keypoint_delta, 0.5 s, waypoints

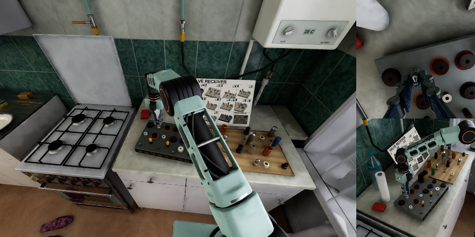R -122 614 616, 0 100 0, 98 0 -20, 18. Base. Camera 711, 0 69 72, 100 0 0

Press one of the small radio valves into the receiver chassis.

R500502499490500502510500498 B500500500
